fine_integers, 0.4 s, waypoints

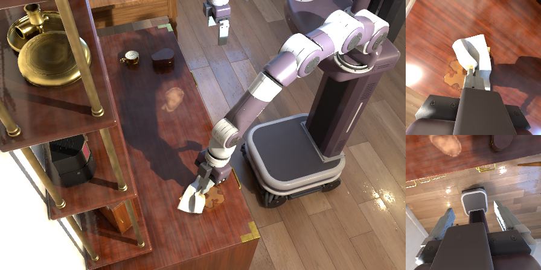R 447 -47 1064, 0 0 -100, 0 -100 0, 94. L 638 403 877, 33 14 -94, 40 -91 1, 4. Camera 822 935 1926, -19 -56 -81, -95 31 1
44723,-4686,106418,31414,-14,-15,9400,63804,40349,87696,-29606,-6261,-5415,370

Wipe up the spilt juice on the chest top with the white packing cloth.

44722,-4541,106428,31409,-6,-14,9400,61041,46114,87248,-29571,-6263,-5543,82
